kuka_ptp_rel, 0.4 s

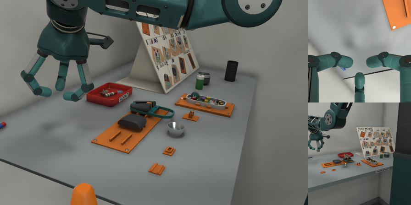R joints 4 26 71 -45 -82 -93, 577 -124 93, 19 -9 -98, -5 99 -11, 28, tips 0 -22 136, 19 11 136, -19 11 136. Torso joints 814. Base. Camera 459 419 307, -14 -92 -38, -99 12 8

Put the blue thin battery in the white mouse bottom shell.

PTP_REL {A1 -0.44, A2 0.90, A3 -1.99, A4 -0.29, A5 0.31, A6 0.91}
SET_base({forward 29.7, left -0.7, turn_left -3.09})
